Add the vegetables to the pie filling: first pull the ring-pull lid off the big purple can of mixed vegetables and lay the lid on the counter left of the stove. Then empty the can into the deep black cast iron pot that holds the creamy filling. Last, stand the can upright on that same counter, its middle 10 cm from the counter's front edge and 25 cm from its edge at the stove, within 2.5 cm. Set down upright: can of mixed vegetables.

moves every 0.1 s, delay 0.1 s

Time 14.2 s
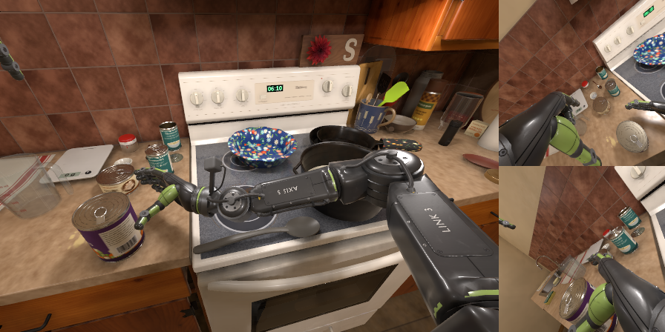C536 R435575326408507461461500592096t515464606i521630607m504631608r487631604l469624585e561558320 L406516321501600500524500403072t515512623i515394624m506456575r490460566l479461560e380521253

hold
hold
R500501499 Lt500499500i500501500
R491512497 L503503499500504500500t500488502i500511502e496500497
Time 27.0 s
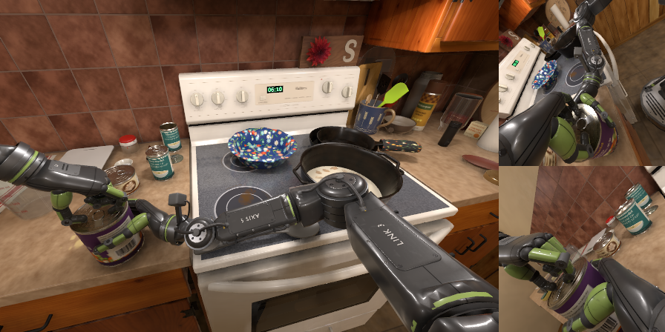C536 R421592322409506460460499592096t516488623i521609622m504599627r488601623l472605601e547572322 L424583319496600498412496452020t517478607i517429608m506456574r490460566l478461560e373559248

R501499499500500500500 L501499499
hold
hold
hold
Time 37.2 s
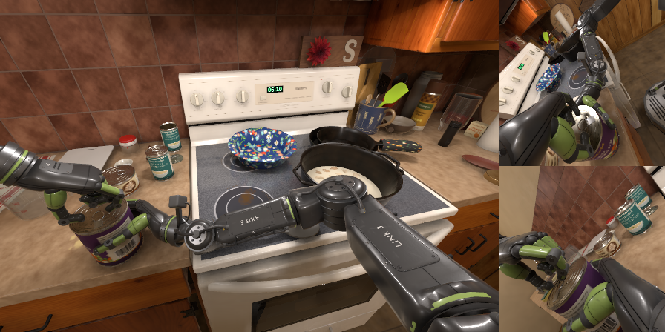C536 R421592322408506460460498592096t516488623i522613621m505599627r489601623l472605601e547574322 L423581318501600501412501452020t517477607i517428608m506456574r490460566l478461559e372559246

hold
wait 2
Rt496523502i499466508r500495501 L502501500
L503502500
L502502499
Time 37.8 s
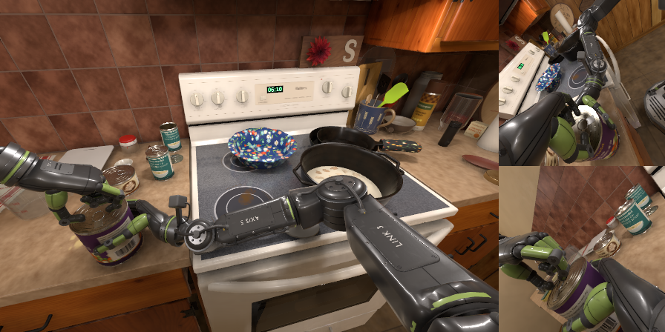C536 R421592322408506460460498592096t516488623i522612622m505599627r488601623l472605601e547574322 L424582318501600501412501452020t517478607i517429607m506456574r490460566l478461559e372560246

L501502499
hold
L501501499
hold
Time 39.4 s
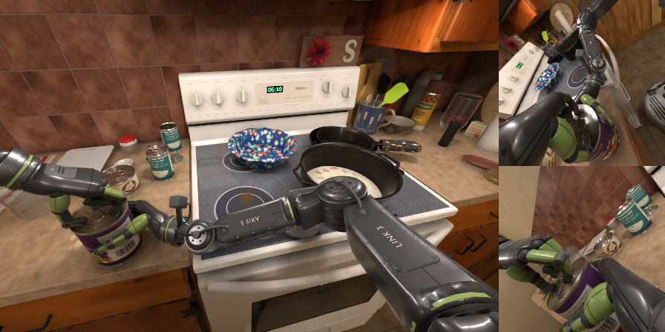C536 R421592322408505460460498592096t516488623i522611622m505599627r488601623l472605601e547574321 L424584318501600501412501452019t517477606i517429607m506456574r490460566l478461559e372560245

hold
L502500499i501505500
Li501505500
Lt501499500
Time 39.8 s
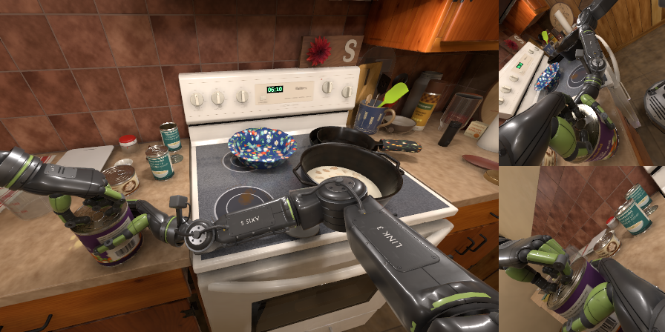C536 R421592322408505460460498592096t516488623i522611622m505599627r488601623l472605601e547574321 L424584318501600501412501452012t517473606i518434607m507457574r490460566l478461559e372560245

L501500500t501498500i500504500
Lt501496500i500499500
Lt500496500
Rt497523502i499467507m500478498 Lt500497499i500504499m500500499
Lt501491496i502512495m500500497r500500498l501499498
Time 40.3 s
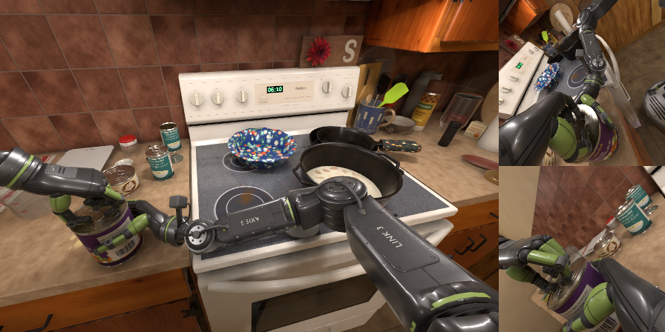C536 R421592322408505460460498592096t516488623i522611622m505599627r488601623l472605601e547574321 L424584318501600501412501452009t517471606i518436607m507456574r490460566l478461559e372560246

Lt501485492i503518491r500500497
Lt501484492m500500497r500500497l501500497
Lt500486495i500513494m500500497r500500497l500500498
L501501499t499489496i497510495m500500497r500500497l500500498
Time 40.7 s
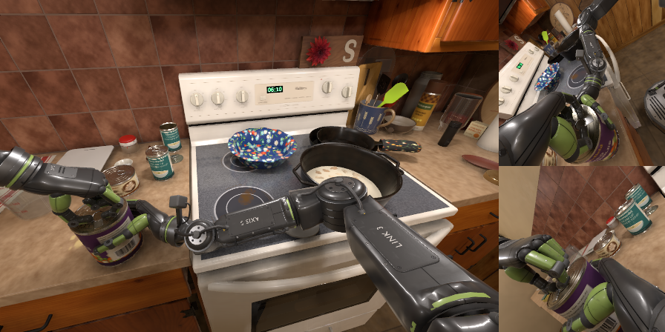C536 R421592322408505460460498592096t516488623i522609623m505599627r488601623l472605601e547574322 L424584318501600501413501452004t519468605i523441606m507456571r490460563l479460557e372560246

Lt500493498i498508497m500500497r500500497l500500498
R501500498 L499500502t502496499i501505498m500500497r500499498l500499498
R501501498 L499499502t501500500i500502499m500500499
R501503498 L499497502m500500501r500499501l500500501
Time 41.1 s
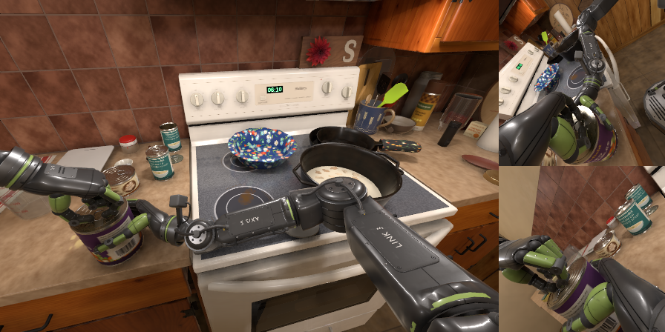C536 R421592323408505460460498592096t516488623i522610623m505599627r488601623l472605601e547575322 L424583318501600501412501452003t517467605i518440607m507456567r490460560l479460554e372560246

R501504498 L499495501m500500503r500500502
L500493501l501501502
R502505498 L500492501r500500502
L500491501m500500501
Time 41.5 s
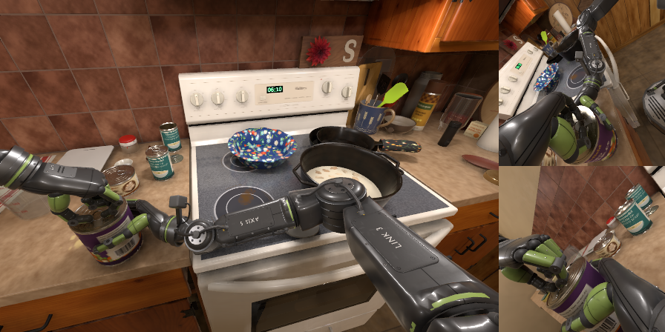C536 R421592323408505460460497592096t518488623i522610623m505599627r489601623l472605601e546575321 L424583318500600500412500452004t517467606i518440607m507457569r490459561l479460555e372560246

L500489501
L501488501
L501487501
Rt498534502i498472506m499478497r499499500 L501493500t500496499i501505499
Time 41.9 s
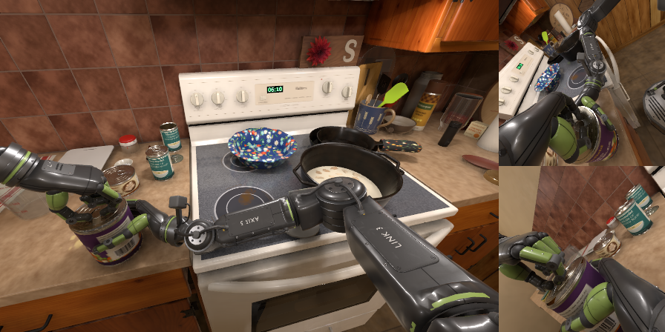C536 R421593322408505460460497592096t519488623i523609623m505599627r489601623l472605601e547575321 L424581318501600501412501452004t518468606i518440607m507457570r490459562l479460556e372559246

L501495500
R502503498 L501494500
R502502499 L501493499
R502500499 L501491499
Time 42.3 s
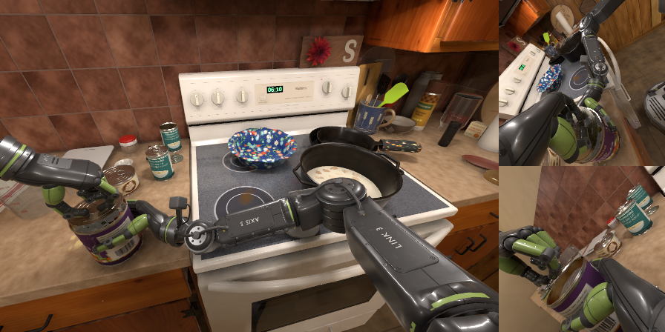C536 R421593322408505460460497592096t519490623i523610622m505600626r488602622l472605601e547575321 L424578318501600501412501452004t518468607i519441608m507457570r490459562l479460556e372559247

R502499499 L502490499
R502498499 L502488499
L502486499
L502489499
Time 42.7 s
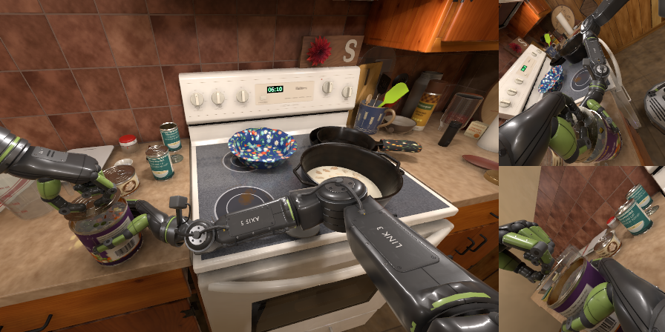C536 R417591320408505461460497592096t518490623i522610622m505600626r488603622l472605601e543573318 L420573316501600501412501452004t518468607i519441608m507457570r490459562l479460556e368556246

hold
Rt499532502i499471505m500476497
hold
hold
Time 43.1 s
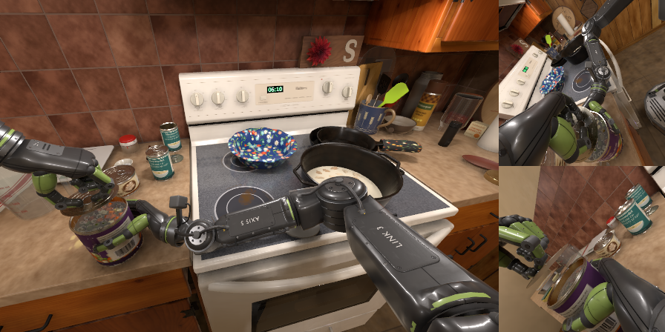C536 R417591320408505461461498592096t517491623i522607623m505599626r488602622l472605601e543573318 L420571316501600501412501452004t518468607i519441608m507457570r490459562l479460556e369555247

hold
L501498499
hold
hold
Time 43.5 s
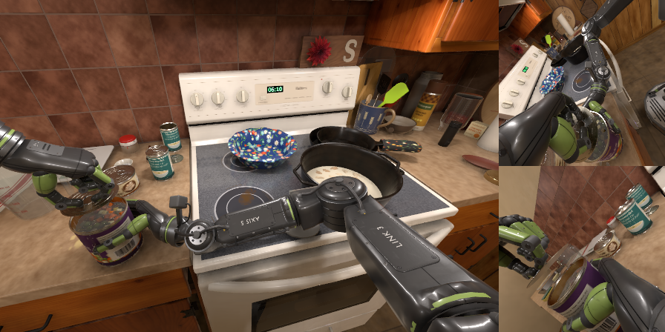C536 R421592322408505460460498592096t517490623i521606623m505600626r488603622l472605601e547574321 L424572318501600501412501452004t518468607i519441608m507457570r490459562l479460556e373556249

hold
hold
L490499498500498500500
L476498497500494500500t500495497
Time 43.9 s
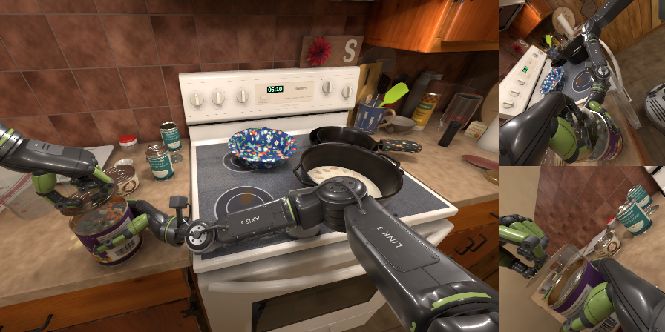C536 R421592322408505460460498592096t517490623i521606623m504600626r488603622l472605601e547574321 L424572318501600501412501452004t518468607i519441608m507457570r490459562l479460556e373556249

L462497495500491500500
L452497494500489500500r500500499
L449498494500487500500i500504498m500500499e493498477
L449500495500487501500l500500499e494498479
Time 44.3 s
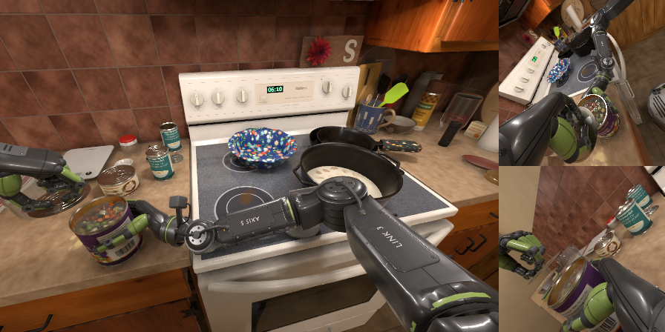C536 R421592322408505460460498592096t517490623i521606623m504600626r488603622l472605601e547574321 L405571316501600501421501439004t518467607i518441608m507457570r490459562l479460556e370556238

L454512495500489501500e495501479
L459526495500490501500m500500499r499499499e496505478
L467537496500492501500l500499499
L474543497500494500500
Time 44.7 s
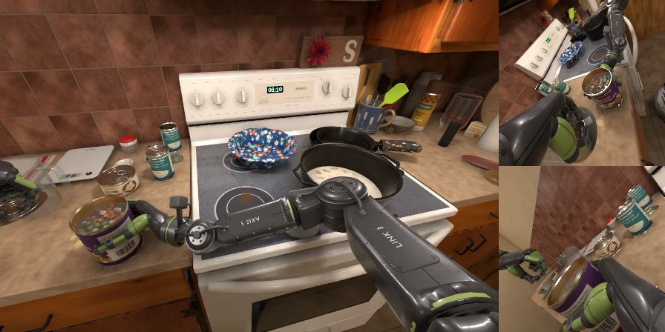C536 R421592322408505460460498592096t517490623i521606623m504600626r488603622l472605601e547575321 L387578314501600500431501428004t518467606i518440608m507457569r490459561l479460555e368557230

L477546497500494500500r500500499
L478546497501494501500m500500499
L482541497501496501500
L488534498500497500500t501496498
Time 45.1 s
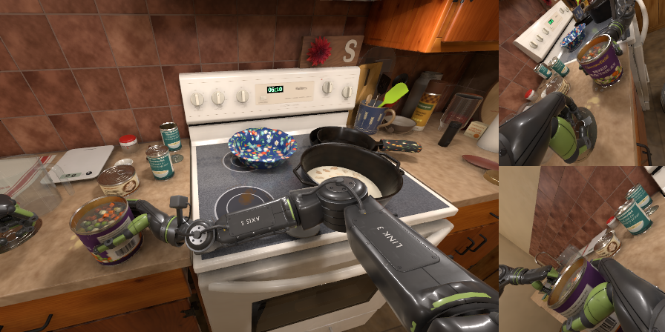C536 R417591320408505461461498592096t517490623i521606623m504600626r488603622l472605601e543573319 L372596312501600501437501422004t518467606i518440608m507457568r490459560l478459555e363560222

L493525499
L498518499
L501512499
L501509499501499501500
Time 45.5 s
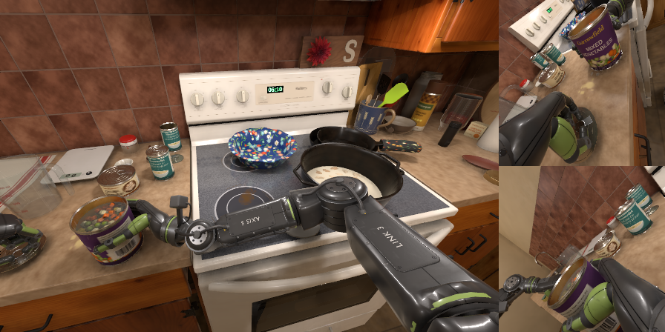C536 R418591320408505461461498592096t517490623i521606623m504600626r488603622l472605601e543573319 L368609311501600500440501420004t518467606i518441608m507457567r490459560l478459555e363562220

hold
L501500499500500500500t500497499i501503499
Lt500499500i500501500
Lt500501500i500499500
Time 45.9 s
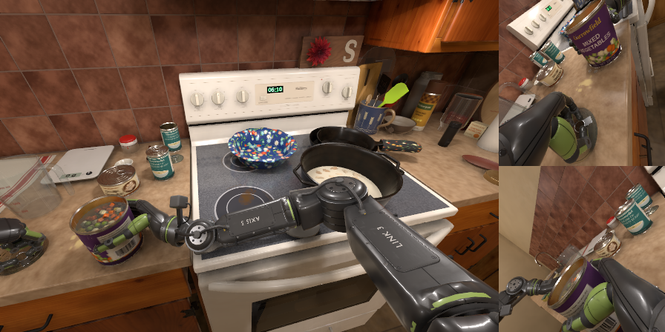C536 R421592322408505460460498592096t517490623i521606623m504600626r488603622l472605601e547575322 L371613313500600501441501420003t518467606i518440608m507457567r490459560l478459555e368564222

Lt500504502i499497500
Lt500506502i499494500
Lt498512500i498485499m500500503r500500502l500500502
Lt499510500i499489499m500500505r500501504l501502503
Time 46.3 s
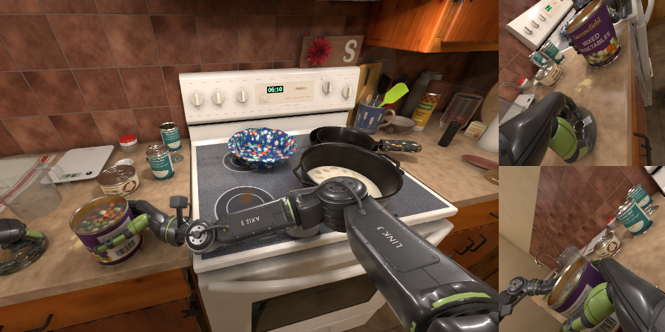C536 R421592322408505460460498592096t517490623i521606623m504600626r488603622l472605601e547574322 L371613313500600501440501420010t518471607i517435608m507457568r490459560l478459555e368564222

Lt498509500m500500505r500501504
Lt499502499i500499500r500501503l500501502
Lm499500502r500500502l500500502
hold
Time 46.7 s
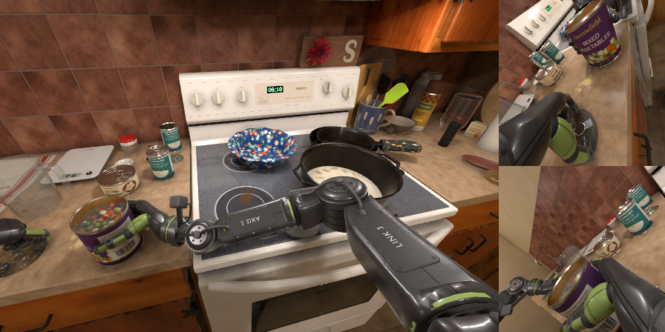C536 R421592322408505460460498592096t517490623i521606623m504600626r488603622l472605601e547574322 L371613313500600501440501420024t516481607i517426607m507457573r490460565l479461558e368564222

Lt500499500m500500501
hold
hold
R501494500 L501492499
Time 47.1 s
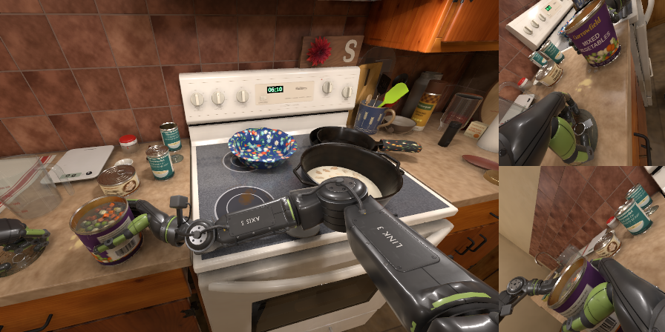C536 R421592322408505460460498592096t517490623i521606623m504600626r488603622l472605601e547574322 L371613313500600501440501420023t516480606i517426607m506457574r490460566l479461559e368564222

R502488500 L501484499
R504476500499500499500 L500473498
R508466502499501499500 L499464495
R518461506500502499500 L497457492
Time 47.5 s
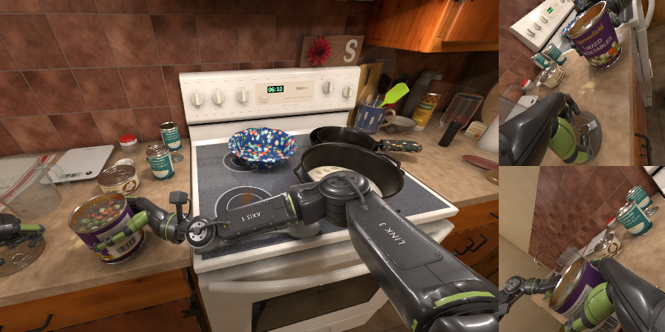C536 R418587320408506461461499592096t514490623i521606623m503600626r487603622l472605601e544568319 L367605311500600501440501420023t516480606i517426607m506457574r490460566l479461559e363561220

R530465510500503499500 L495453490e499489501
R541471515500505500500 L494452490e499488502
R547480518500505500500 L494452490
R549484519500505499500 L494453490
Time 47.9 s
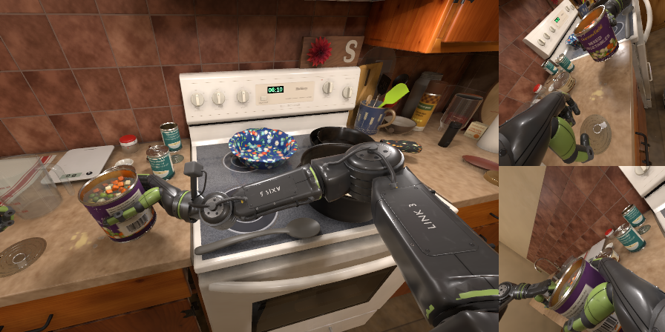C536 R436574328406506466466500594096t514490623i521606623m503600626r488603622l472605601e564554323 L368585309500600501441501420023t516480606i517426607m506457574r490460566l479461559e368558222

R549484518500505499500 L493454491
R548485518500505500500 L494462492
R548486518501505500500 L497473493
R548485518501505500500 L499485496
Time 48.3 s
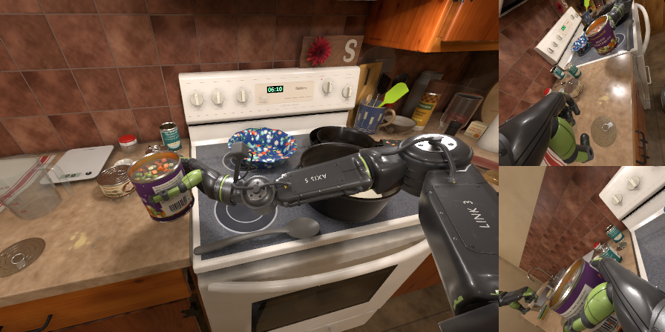C536 R454569336404506473473501596096t514490623i521606623m502600626r487603622l472605601e579550319 L365569305501600501441501420023t516480606i517426607m506457574r490460566l479461559e368555225

R549485518500505500500
R549485518500505500500
R549485518501506500500
R548485517501506500500
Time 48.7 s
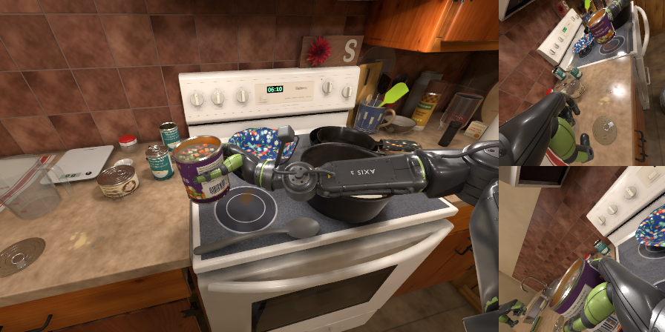C536 R475564344402506481481501598096t514490623i521606623m502600626r487603622l472606601e598548309 L364565305501600501441501420023t516480606i517426607m506457574r490460566l479461559e368554226

R549486516500505499500
R550487514500505499500
R551489511500506500500
R552491507500506500500
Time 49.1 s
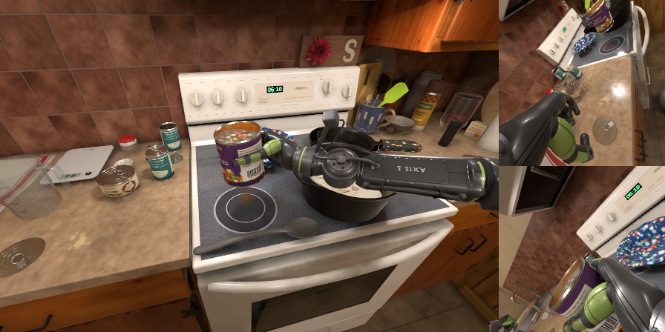C536 R496558352401507490490501599096t515490623i521606623m502600626r487603622l472606601e612549297 L364566305501600501441501420023t516480606i517426607m506457574r490460566l479461559e367554226

R553492504500506500500
R553494500500505500500
R552495496500505500500
R553497493500506499500
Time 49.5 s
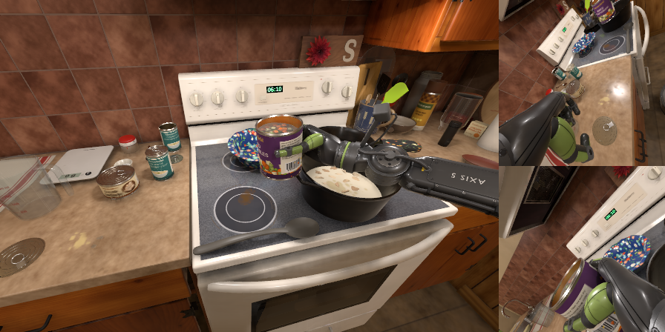C536 R522556354400506499499501600096t515490623i521606623m502600626r487603622l472606601e626555276 L364565305501600501441501420023t516480606i517426607m506457574r490460566l479461559e367554226

R553497491500505499500
R552499490500505500500
R550499491499505501500
R539499493495504504500
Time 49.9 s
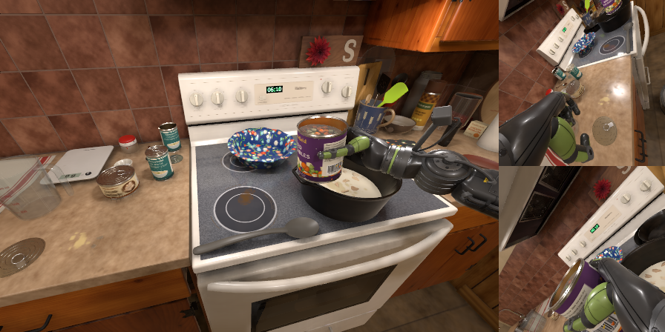C536 R542556352400506507507501600096t515490623i521606623m502600626r487603622l472606601e630558261 L364565305500600501441501420023t516480606i517426607m506457574r490460566l479461559e367554226

R526500496491502507500
R512500499489501508500
R504500501488500509500
R500499501488500509500
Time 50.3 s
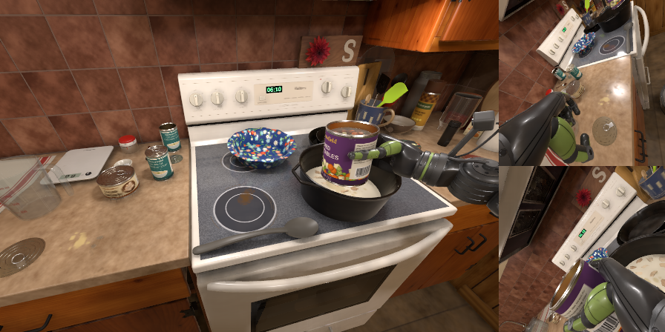C536 R555556350401498511511514598096t514490623i521606623m502600626r487603622l472606601e631559252 L364565305500600501441501420023t516480606i517426607m506457574r490460566l479461559e367554227

R500500501488500509500
R501500501488500509500
R501499501488500509500
R501499500488500508500
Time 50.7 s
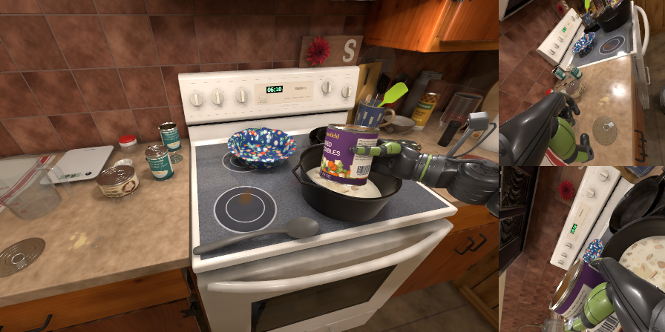C536 R556557351402486512507533594096t514491623i521606623m502601626r488603622l472606601e632558253 L364565305500600501441501420023t516480606i517426607m506457574r490460566l479461559e367554227

R501500500488500508500
R501499500488500509500
R501499500488500510500
R500499500488500509500
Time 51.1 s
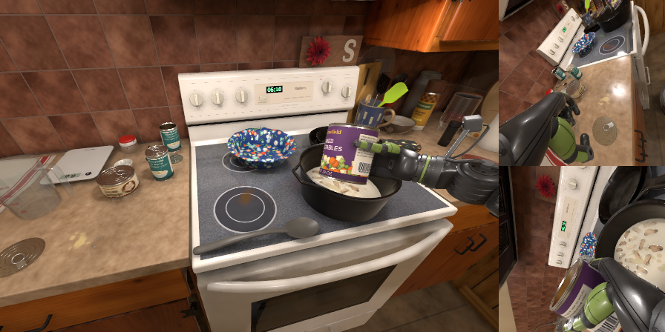C536 R556557352404476516501550586096t514491623i521606623m502601626r487603622l472606600e631557253 L364565305500600501441501420023t516480606i517426607m506457574r490460566l479461559e367554227

R500499501487500509500
R501499501487500509500
R502500501488500509500
R503499501487500510500
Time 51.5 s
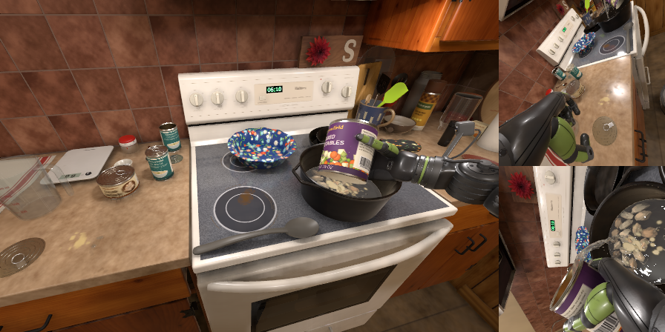C536 R557557353409466521493565575096t515491623i522606623m502601626r488603622l472606600e631556254 L364565305500600501441501420023t516480606i517426607m506457574r490460566l479461559e367554227

R503499502487500510500
R502500502487500510500
R502500502486500510500
R502499503487500510500
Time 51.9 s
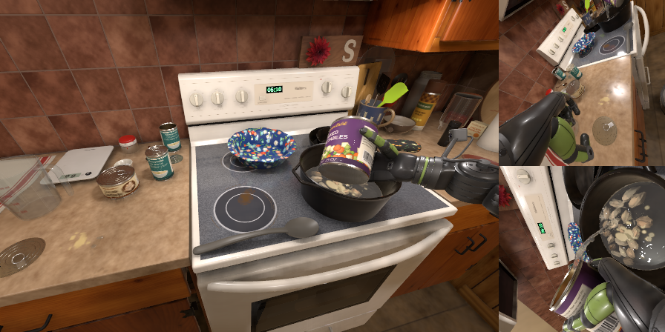C536 R558558355414457529482577561096t515491623i522605623m502601626r488603622l472607600e631556255 L364565305500600501441501420023t516480606i517426607m506457574r490460566l479461559e367554227

R502499503487500510500
R502500502486500510500
R502500502487500510500
R502499502487500510500
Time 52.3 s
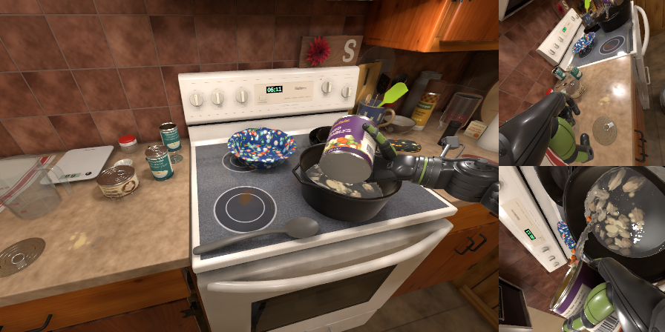C536 R560558357422451538470584545096t516491623i522605623m503601626r488603622l472607600e631556256 L364565305500600501441501420023t516480606i517426607m506457574r490460566l479461559e367554227

R503499502486501510500
R503499502486501510500
R503499502486500510500
R502498503485500511500
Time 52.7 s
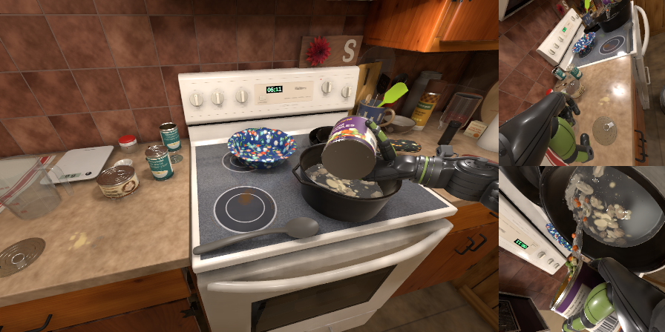C536 R562559359430448549457586528096t516491623i522605623m503601626r488603622l472606600e631555257 L364565305500600501441501420023t516480606i517426607m506457574r490460566l479461559e367554227

R503497503485500511500
R503497503485500511500
R503497503486500512500
R503497503486500512500
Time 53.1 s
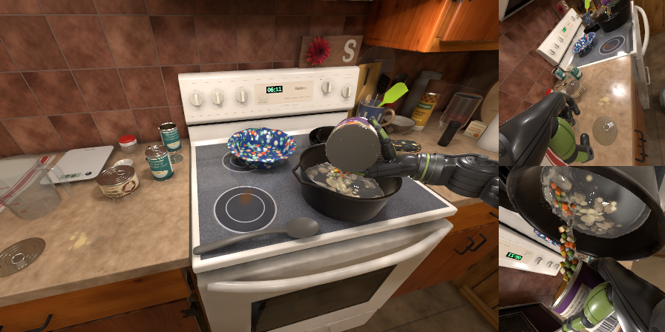C536 R563558361438450560443581509096t517491623i522605623m503601626r488603622l472606600e631555258 L364565305500600501441501420023t516480606i517426607m506457574r490460566l479461559e367554227

R503498503485500511500
R503498503485500511500
R503497503485500511500
R503498504485501511500
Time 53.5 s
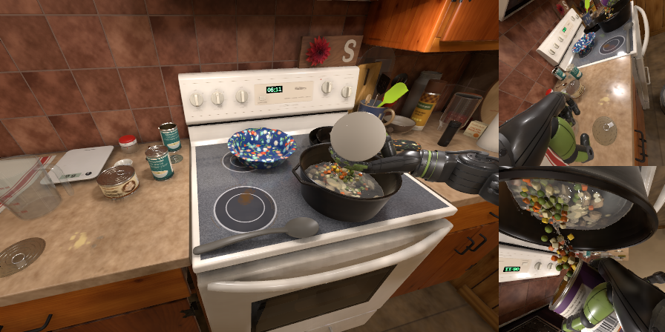C536 R565558363446454571429570492096t517491623i522605623m503601626r488603622l472606601e631555259 L364565305500600501441501420023t516480606i517426607m506457574r490460566l479461559e367554227

R503498503486501510500
R503498502489500509500
R502498501492500506500
R501499501496500503500
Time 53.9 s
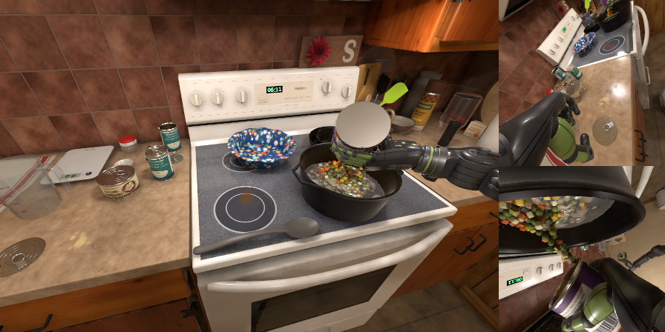C536 R567558366454462580419554478096t518491623i522605623m503600626r488603622l472606601e630555260 L364565305500600501441501420023t516480606i517426607m506457574r490460566l479461559e367554227

hold
hold
hold
hold
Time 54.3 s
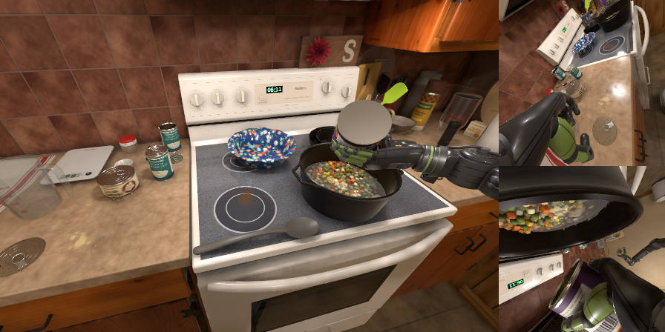C536 R567558366454463581418552477096t518491623i522605623m503600626r488603622l472606601e630555261 L364565305500600501441501420023t516480606i517426607m506457574r490460566l479461559e367554227

hold
hold
hold
hold
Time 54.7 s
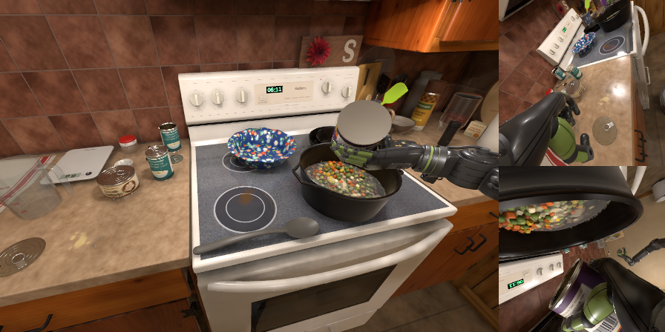C536 R567558366454463581418552477096t518491623i522605623m503600626r488603622l472606601e630555261 L364565305500600501441501420023t516480606i517426607m506457574r490460566l479461559e367554227

hold
L499499499
hold
hold
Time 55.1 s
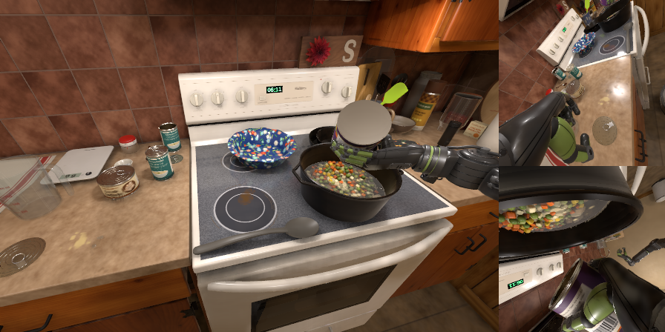C536 R567558366454463581418552477096t518491623i522605623m503600626r488603622l472606601e630555261 L364566305500600501441501420023t516480606i517426607m506457574r490460566l479461559e367554227

hold
hold
hold
hold
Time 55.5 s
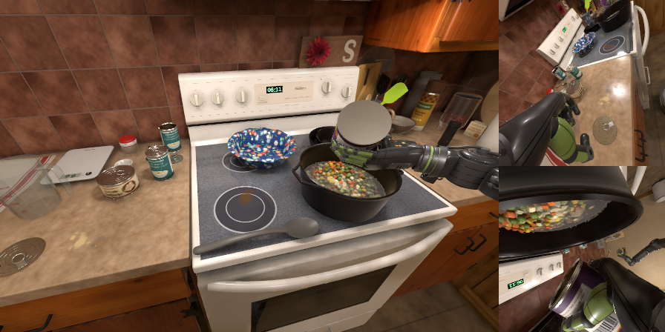C536 R567558366454463581418552477096t518491623i522605623m503600626r488603622l472606601e630555261 L364565305500600501441501420023t516480606i517426607m506457574r490460566l479461559e367554227

hold
hold
hold
hold
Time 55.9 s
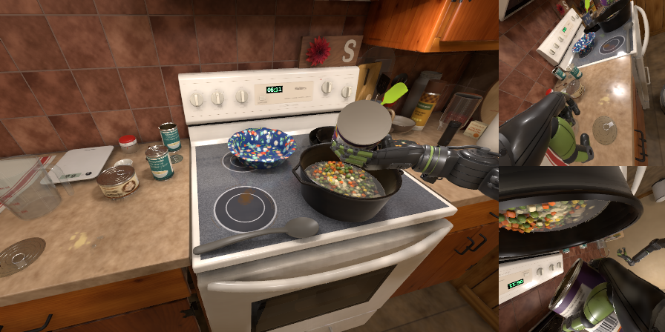C536 R567558366454463581418552477096t518491623i522605623m503600626r488603622l472606601e630555261 L364565305500600501441501420023t516480606i517426607m506457574r490460566l479461559e367554227

hold
hold
hold
hold
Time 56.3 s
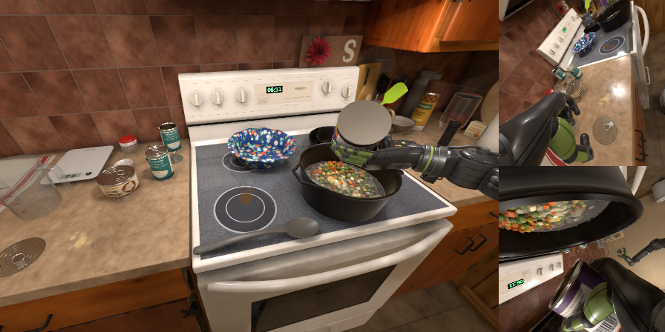C536 R567558366454463581418552477096t518491623i522605623m503600626r488603622l472606601e630555261 L364565305500600501441501420023t516480606i517426607m506457574r490460566l479461559e367554227

hold
hold
hold
hold
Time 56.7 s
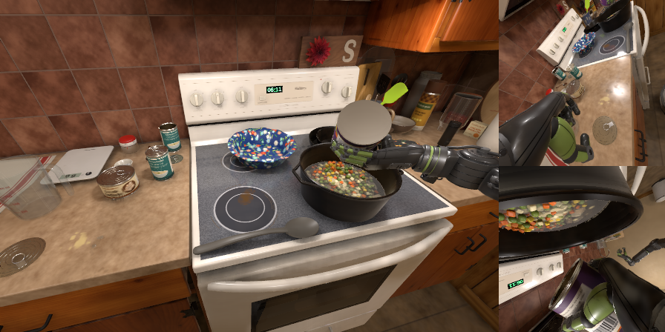C536 R567558366454463581418552477096t518491623i522605623m503600626r488603622l472606601e630555261 L364565305500600501441501420023t516480606i517426607m506457574r490460566l479461559e367554227

hold
hold
hold
hold
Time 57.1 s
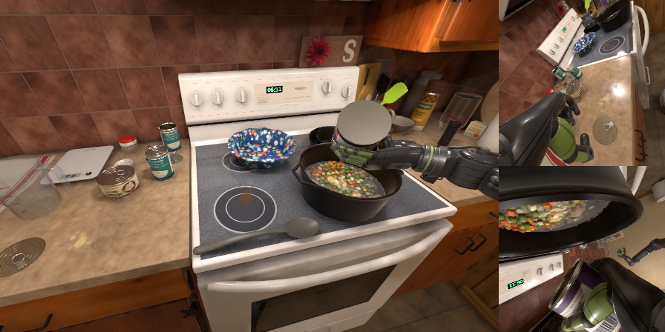C536 R567558366454463581418552477096t518491623i522605623m503600626r488603622l472606601e630555261 L364565305500600501441501420023t516480606i517426607m506457574r490460566l479461559e367554227

hold
hold
hold
hold
